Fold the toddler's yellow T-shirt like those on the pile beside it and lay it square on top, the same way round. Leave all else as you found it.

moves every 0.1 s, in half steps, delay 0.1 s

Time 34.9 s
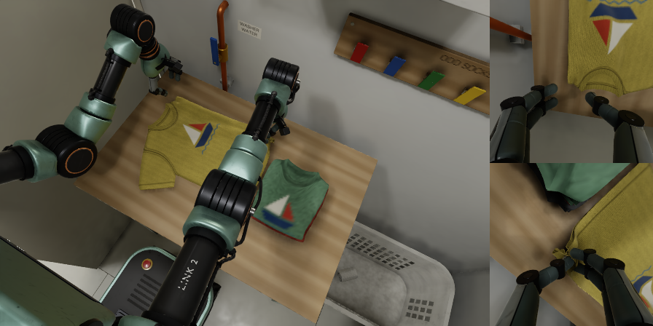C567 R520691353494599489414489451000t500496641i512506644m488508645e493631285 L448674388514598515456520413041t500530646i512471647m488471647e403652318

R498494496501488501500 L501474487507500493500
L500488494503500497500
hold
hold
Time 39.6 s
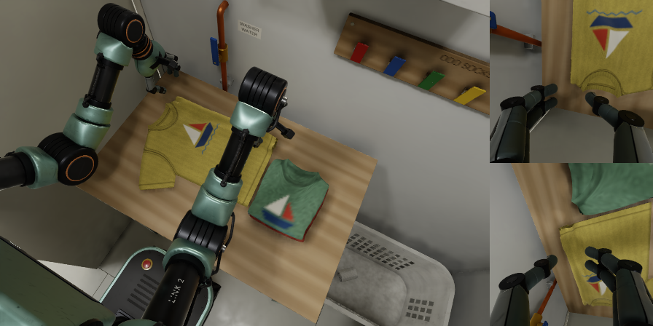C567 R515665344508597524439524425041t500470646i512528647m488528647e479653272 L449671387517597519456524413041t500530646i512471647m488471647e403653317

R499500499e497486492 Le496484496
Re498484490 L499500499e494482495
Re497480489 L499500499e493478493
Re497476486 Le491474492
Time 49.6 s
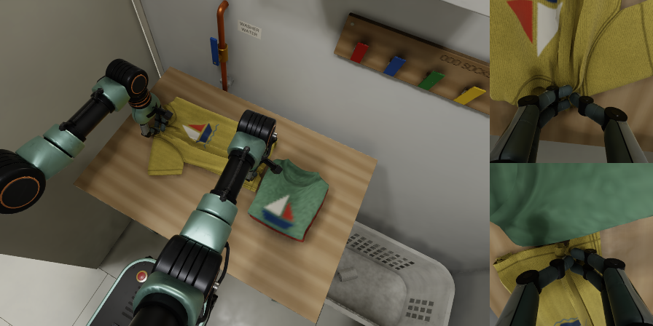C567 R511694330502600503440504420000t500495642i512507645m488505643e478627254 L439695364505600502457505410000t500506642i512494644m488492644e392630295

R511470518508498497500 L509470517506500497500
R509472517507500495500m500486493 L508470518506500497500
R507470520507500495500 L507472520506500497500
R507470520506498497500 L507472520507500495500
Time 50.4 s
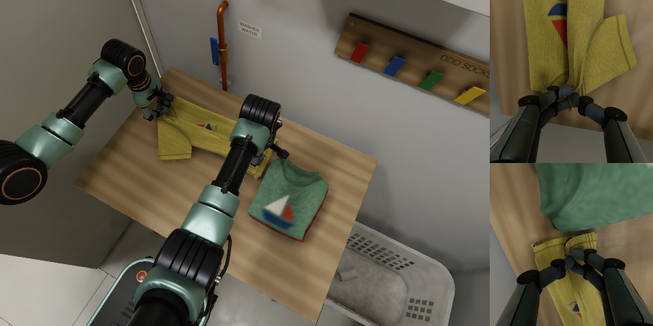C567 R515684337507599512442513420000t500496641i512507645m488505643e479624257 L442684372510599510456513411000t500506642i512494644m488492644e393628299

R500492503 L500492503501500499500
Ri500481490 L499498499
hold
hold
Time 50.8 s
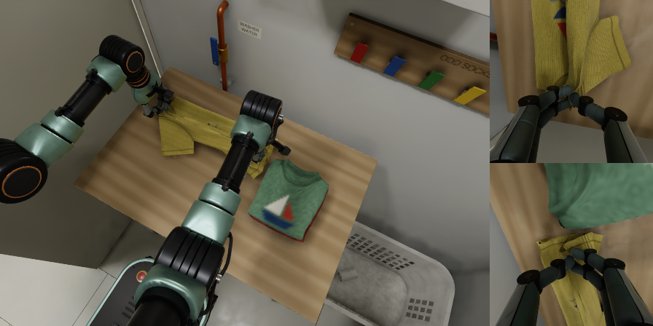C567 R515683338507599512442514420000t500496641i512508645m488505643e479624257 L443683372511599510457514411000t500506642i512494644m488492644e393628299

hold
Rt500518489
Ri500481490m500485493
Ri500481490
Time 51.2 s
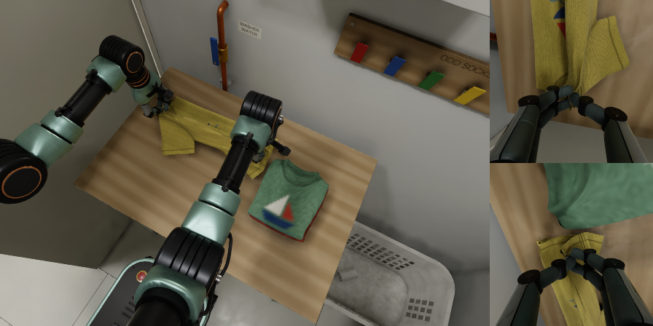C567 R515683338507599512442514420000t500498641i512506645m488505643e479624257 L443683372511599510457514411000t500506642i512494644m488492644e393628299

Ri500481490
Rt500519488m500484492
Ri500490495
Rm500483491
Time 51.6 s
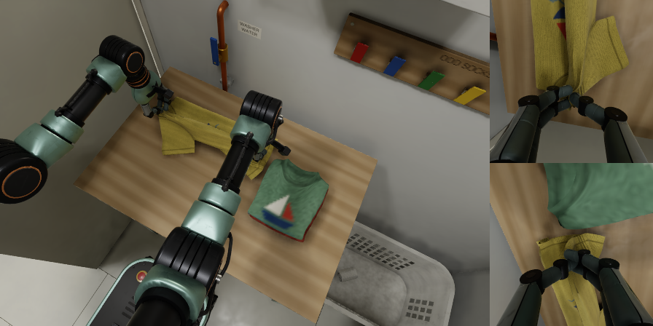C567 R515683338507599512442514420000t500501640i512498641m488505644e479624257 L443683372511599510457514411000t500506642i512494644m488492644e393628299

Rt500516490
Ri500489494
R497502492499500501500m500483491 L497502494
R494510483494500503500t500516489i500488494m500482491 L495508490499500501500
R491516478490500505500t500517489 L495512485496500502500
R489516476489500506500 L494514483494500503500
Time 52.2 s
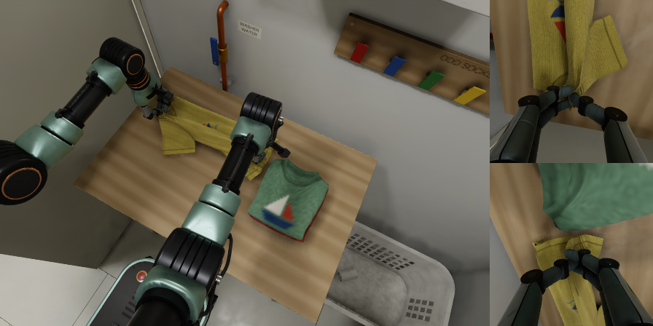C567 R513686335504600507442508419000t500501640i512498642m488505645e479624257 L442685371510599508457512411000t500506642i512494644m488492644e393628298

R491516478489500506500m500482490 L494516483
R489518476489500506500 L492516485496500502500
R489516476489502506500i500487493 L494514483496500502500
R489516476489502506500 L492514485496500502500
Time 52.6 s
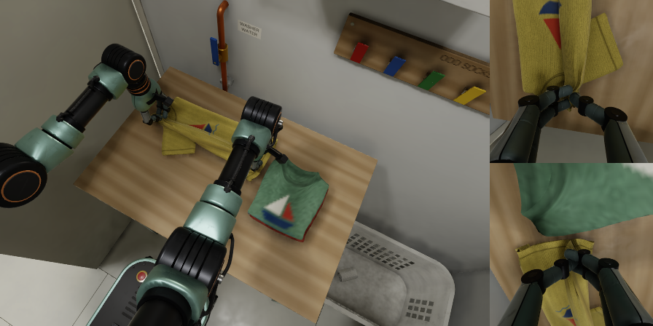C567 R511690331500600500441500419000t500501640i512498642m488505645e480624257 L441689368508599506456509410000t500506642i512494644m488492644e393629297

R492518479493500505500 L494514483496500502500
R494520483499498501500t500518488 L494514486497500503500
R495522485501498499500 L495514485497500503500
R494522486503498497500 L495512485497500503500
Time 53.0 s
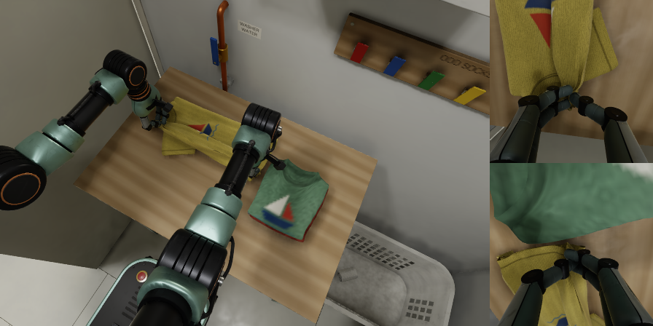C567 R510695327499600498442498419000t500502641i512498642m488505645e480625256 L440693365506600503456505410000t500506642i512494644m488492644e392630296

R494524486503498497500m500481489 L494514483497500503500
R492524488504498498500 L492514485497500503500
R494518489t500515491i500490495m500484492 L495510487
R495508490t500505498i500498500m500492497 L497504494
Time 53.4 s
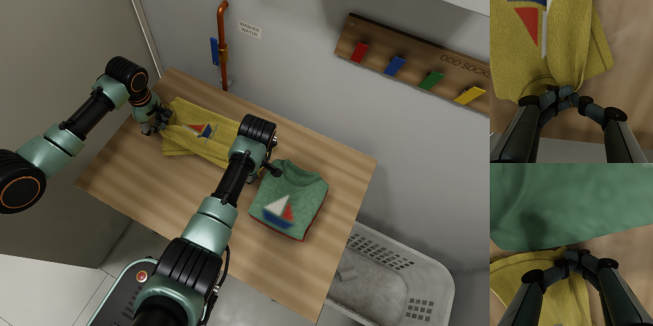C567 R509699325500600500443500418000t500502641i512498642m488505645e478628253 L438695362505600501456503410000t500506642i512494644m488492644e392630295

R498500493t500489504i500512504m500505501
R497500492t500487504i500512504m500505501 L499498499
R495502493500498500500t500480504i500518503m500512501
R497500494t500482505i500517504m500507501
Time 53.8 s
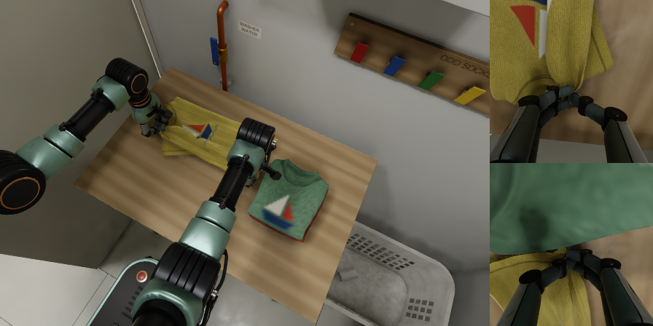C567 R508699324500600500443500418000t500493643i512507645m488510646e477629252 L438695362505600501456503410000t500506642i512494644m488492644e392631295

R497500494t500480503i500514502m500508500
R498502493t500486503i500503501m500502500
R498502493t500483502i500504500m500506500
R498502493i500501499m500504500
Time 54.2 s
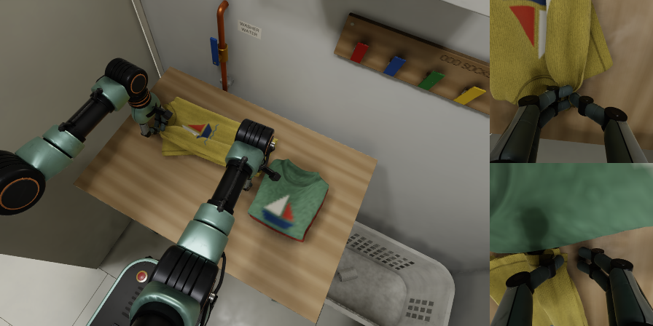C567 R508699324500600501443500418022t500478645i512518647m488516646e477630251 L438695362505600501456503410000t500506642i512494644m488492644e392631295

R497504494t500486501i500505500m500507500
R497504494497498500500m500504500
R497504492t500490500i500506500m500506500
R497502492t500492500i500505500m500505500
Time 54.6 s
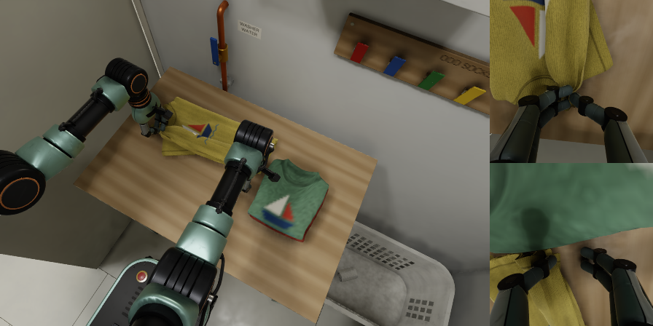C567 R508699323500600500444500417038t500467646i512523647m488522646e476630250 L438695362505600501456503410000t500506642i512494644m488492644e392630295

R497504492500500500500t500492500i500505500m500506500
R497502494t500493500i500505500m500506500
R497502494t500495500i500505500
R497502494499498501500t500495500i500506500m500505500
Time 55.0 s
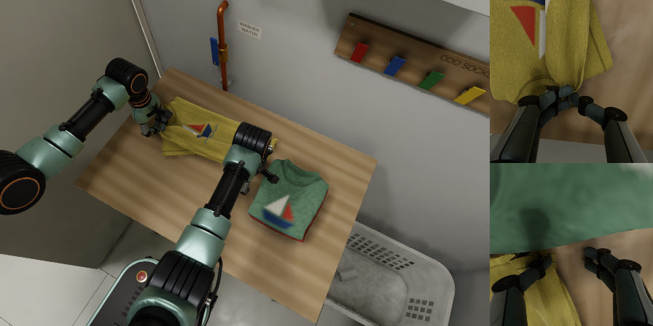C567 R507699322500600501444501417050t500462645i512529647m488529647e475631249 L438695362505600501456503410000t500506642i512494644m488492644e392631295

R498502493m500504500
R498502493i500505500m500505500
R495502493t500497501m500504500
R495502493t500497501i500504500m500504500
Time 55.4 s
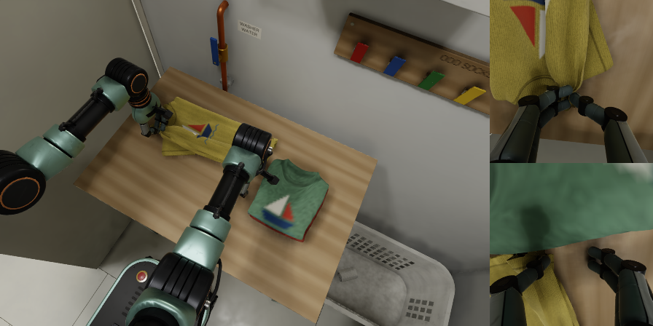C567 R507699321500600501445501416058t500459645i512534647m488534646e475632248 L438695362505600501456503410000t500506642i512494644m488492644e392631295

R497502492t500497501i500504500m500504500
R497502492
Rt500499500
Rt500501500
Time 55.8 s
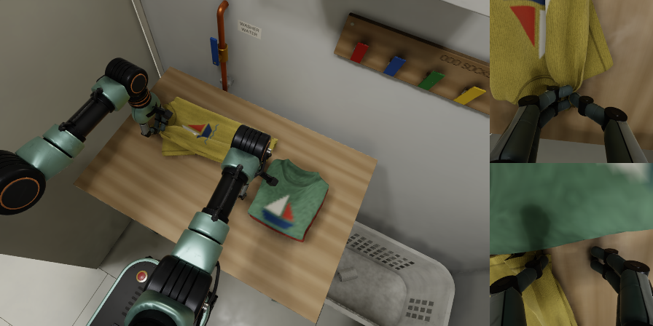C567 R506699320500600501445501416064t500456646i512538647m488537646e474633247 L438695362505600501456503410000t500506642i512494644m488492644e392631295

Rt500503500
Rt500504500
Rt500504500
R498494496t500505500
R498482496
R497474497t500504500
R499468499500502500500t500502500
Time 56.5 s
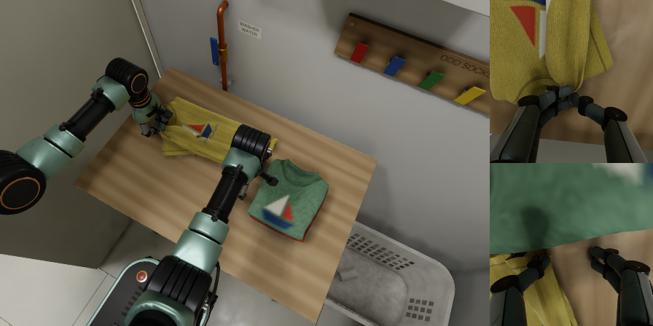C567 R506697320500600500445500416059t500461645i512538647m488538646e474633247 L438695362505600501456503410000t500506642i512494644m488492644e392631295

R502462504500504500500t500499500
R506454514501504501500t500499500
R509448522 Li500517491
R512444525500502503500
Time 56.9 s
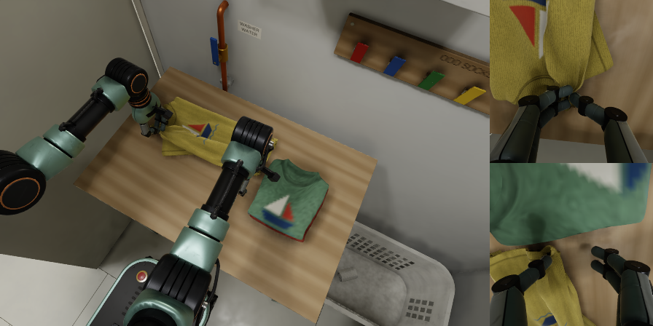C567 R507689322499600501443501418059t500461645i512538647m488538646e475631249 L438695362505600501456503410000t500506642i512494644m488492644e392631295

R509446522502504504500
R511446521
R508458515501502501500
hold
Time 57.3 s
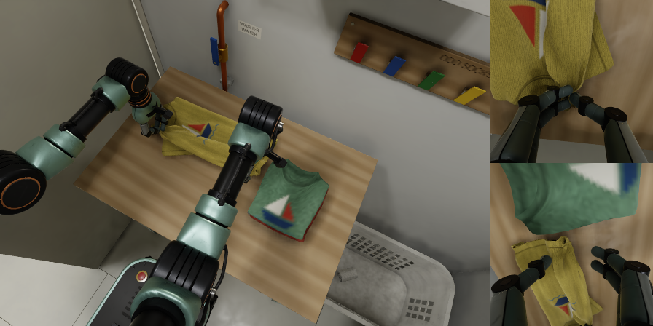C567 R510677327498600502442500419059t500461645i512538647m488538646e478627254 L438695362505600501456503410000t500506642i512494644m488492644e392631295

R500496500
hold
Rt500501500i500499500m500499500
R497506500t500503500i500497500m500498500
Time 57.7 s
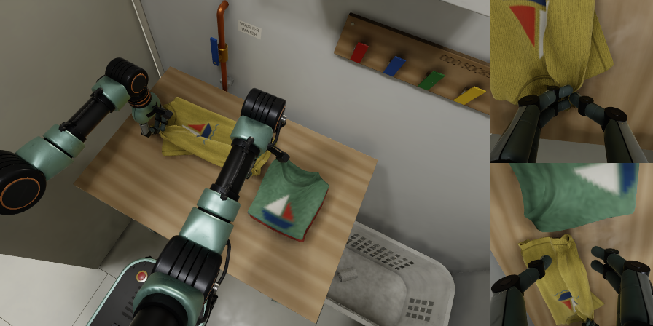C567 R510677328497600502441500419059t500461645i512538647m488538646e478627254 L438695362505600501456503410000t500506642i512494644m488492644e392631295

R497518503499498499500t500511498i500492499m500492499
R496528504t500505500i500495500m500495500
R495528506500498497500t500510498i500492499m500492499
R493530505498496496500t500501501i500497501m500497501
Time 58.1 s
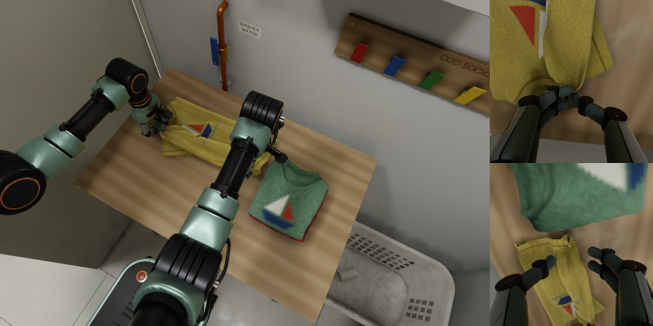C567 R509682329498600501442500418045t500469645i512531646m488531646e478626255 L438695362505600501456503410000t500506642i512494644m488492644e392631295

R493530505t500507499i500495499m500495499
R494530503t500515497i500488498m500488498
R497528500t500498501i500501500m500500501
R500528497i500503501m500503501
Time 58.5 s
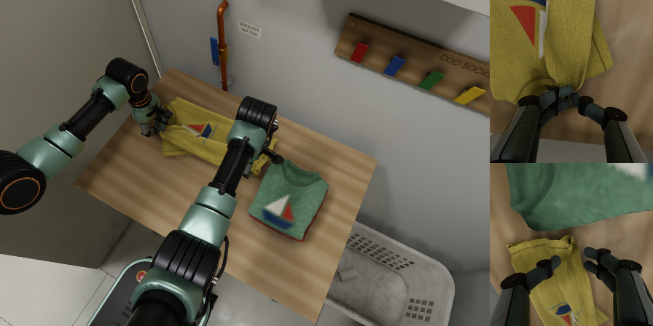C567 R508689330500600500444500417026t500480643i512523645m488523645e478625256 L438695362505600501456503410000t500506642i512494644m488492644e392631295

R500528497
R500528497
R499528499t500499500
R499520499
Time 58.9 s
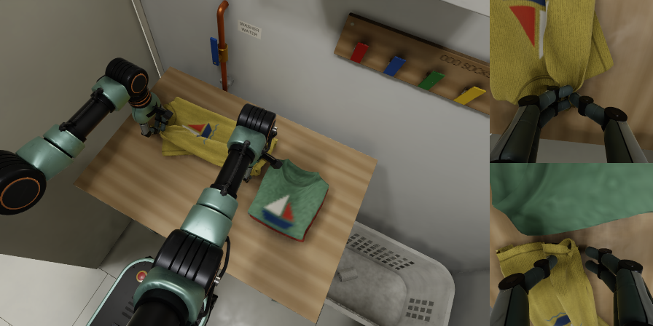C567 R509695330499600500444500417042t500470646i512529647m488529647e479625257 L438695362505600501456503410000t500506642i512494644m488492644e392631295

hold
R500500497
Rt500501500i500499500m500499500
Rt500503500i500498500m500498500
Rt500508498i500494499m500494499
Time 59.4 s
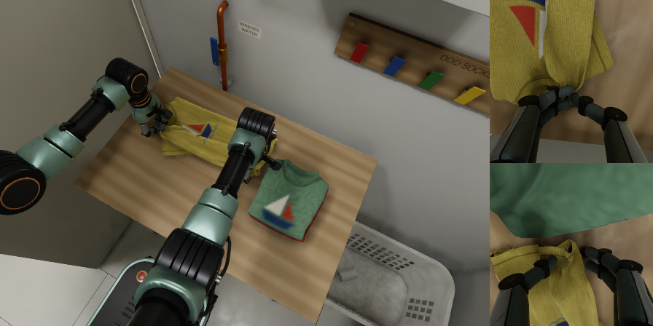C567 R509697330500600500444500417040t500471646i512528647m488528647e479624257 L438695362505600501456503410000t500506642i512494644m488492644e392631295

Rt500503500i500498500m500498500
Rt500510497i500492498m500492498
Rt500516495i500487497m500487497
Rt500514495i500488497m500488497
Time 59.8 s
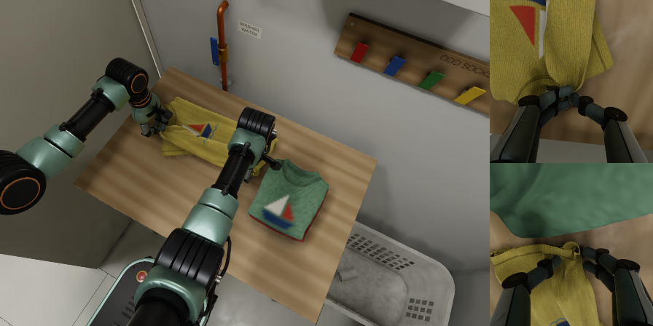C567 R509697330500600500444500417022t500482643i512520645m488521645e479624257 L438695362505600501456503410000t500506642i512494644m488492644e392631295

Rt500512496i500489497m500490497
Rt500503501i500495500m500496500
Rt500500502i500499501m500499501
Rt500494503i500503502m500503502
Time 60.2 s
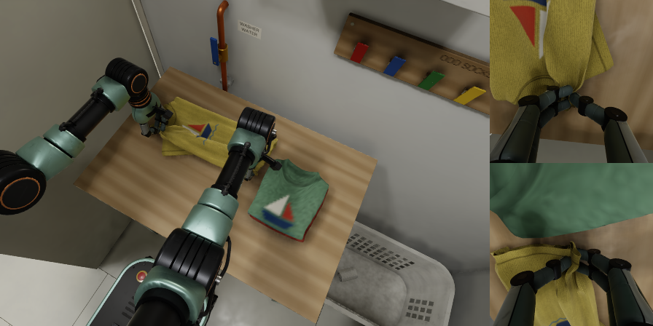C567 R509697330500600500444500417005t500490642i512512644m488513644e479624257 L438695362505600501456503410000t500506642i512494644m488492644e392631295

Rt500491504i500506503m500505503
Rt500493503i500504502
Rt500498502i500502501m500502501
Rt500505499i500496499m500497499
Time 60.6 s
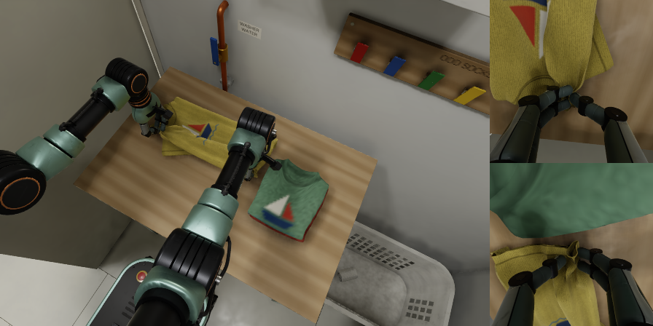C567 R509697330500600500444500417016t500483645i512516646m488517646e479624257 L438695362505600501456503410000t500506642i512494644m488492644e392631295

Rt500510497i500493498m500493498
Rt500508497
Rt500511496i500491497m500491497
Rt500507497
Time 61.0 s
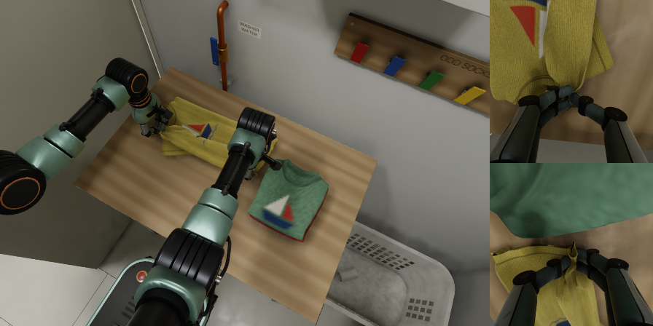C567 R509697330500600500444500417000t500492642i512509644m488510644e479624257 L438695362505600501456503410000t500506642i512494644m488492644e392631295

Rt500510496i500491497m500491497
hold
Rt500517491i500486494m500486494
R499498499t500518490i500485493m500485494
Rt500520488i500483492m500483492
Rt500521487i500482491
hold
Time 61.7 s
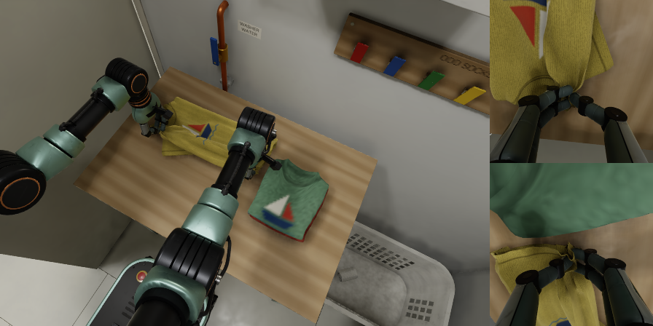C567 R509697330500600500444500417000t500494642i512507644m488508644e479624257 L438695362505600501456503410000t500506642i512494644m488492644e392631295

Rm500483491
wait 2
R502486504501500499500
R503472508503500497500
R505464513504500496500
R503468511504502496500
R505468513
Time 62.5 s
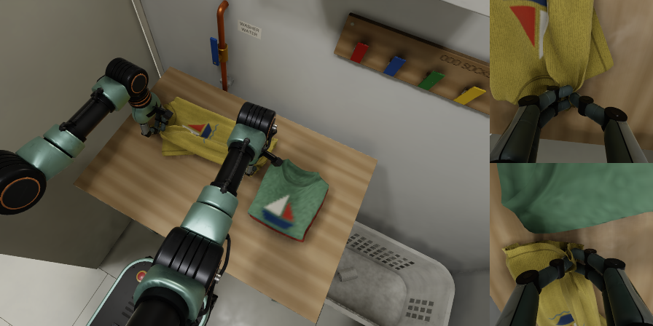C567 R510692332502600502444503417000t500494642i512507644m488508644e478624258 L438695362505600501456503410000t500506642i512494644m488492644e392631295

R505468513504502498500
R508474515507500495500
R509480522510500495500
R510484525511502494500
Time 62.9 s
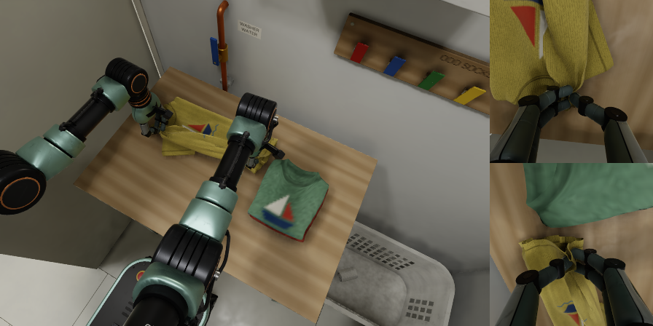C567 R511687336504600506443507418000t500494642i512507644m488508644e479623259 L438695362505600501456503410000t500506642i512494644m488492644e392631295

R511486524510502495500
R511486524510500495500
R512486525511500494500
R510486525511502494500
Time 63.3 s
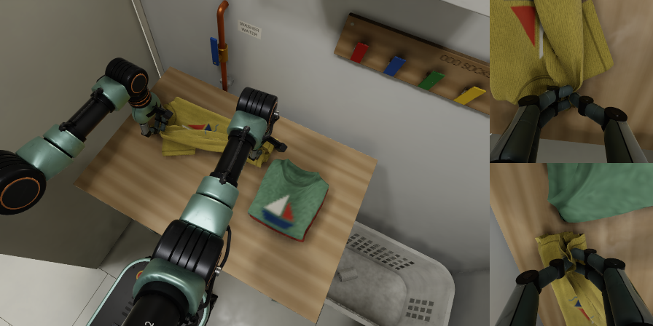C567 R514684342508599513443515419000t500494642i512507644m488508644e479621260 L438695362505600501456503410000t500506642i512494644m488492644e392631295

R508486524510502495500
R506488514
hold
R500498497501500499500
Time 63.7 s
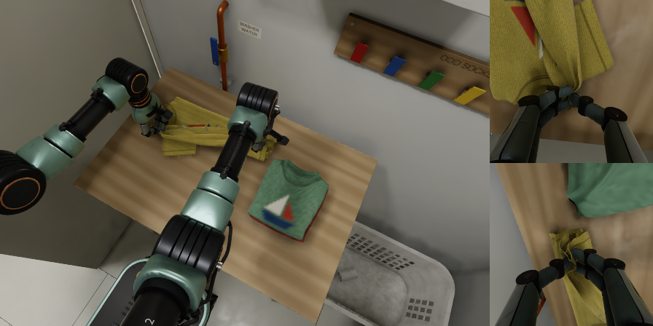C567 R515682346511598518443521421000t500494642i512507644m488508644e480620261 L438695362505600501456503410000t500506642i512494644m488492644e392631295

hold
hold
hold
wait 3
R503510506506500497500
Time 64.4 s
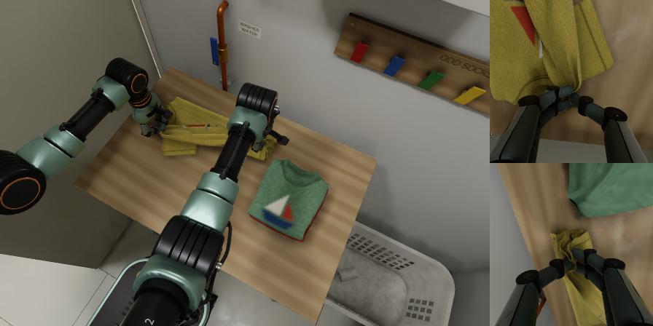C567 R515682346511598518443521421000t500494642i512507644m488508644e479620261 L438695362505600501456503410000t500506642i512494644m488492644e392631295

R508522515511500491500
R511530518515500489500
R509530519515500489500
R511530518515500489500m500483492
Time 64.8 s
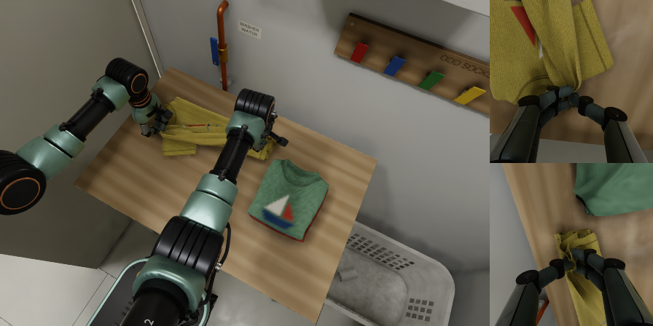C567 R518688350517595526444531423000t500494642i512507644m488508644e479621261 L438695362505600501456503410000t500506642i512494644m488492644e392631295

R509524519515500489500t500519489i500484493m500484493 Lt500481489i500516492m500517492
R506516511t500515492i500487495m500488495 Lt500485492i500512494m500513494
Rt500514493i500489495m500489495 L497498497t500487494i500511495m500512495
Rt500509496i500493497m500493497 Lt500492496i500507497m500508497
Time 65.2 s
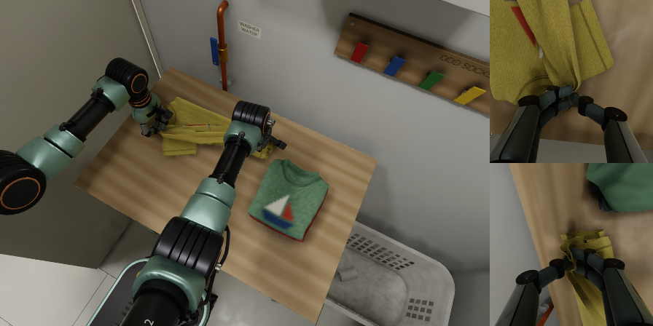C567 R519692353521592532446539425000t500494643i512506645m488508644e479620261 L439695362505600501456503410000t500506642i512494645m488492645e392631295

Rt500498500i500502500m500501500 L497500494t500502501i500498500m500499500
Rt500491503i500508502m500507502 Lt500510503i500492502m500494502
Rt500489503i500509502m500507502 Lt500511503i500492501m500493501
Rt500490503m500507502 Lt500509502i500493501m500493501
